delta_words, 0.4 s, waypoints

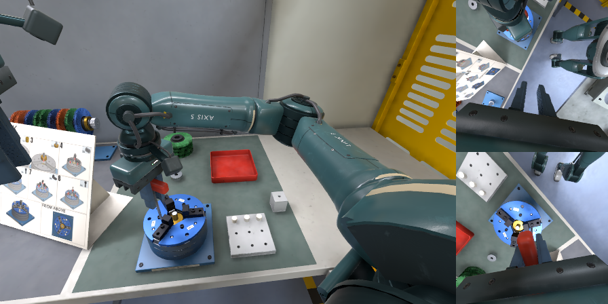R -156 334 310, -2 100 1, -43 0 -90, 17. L -248 145 187, 0 100 0, 37 0 -93, 22. Base. Head -37 34. Camera 525, 0 57 82, 100 0 0

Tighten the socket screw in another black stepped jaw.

R left 1 down 4 near 1 ccw 2 close 17 L right 0 tipleft 1 B500500500 E502500
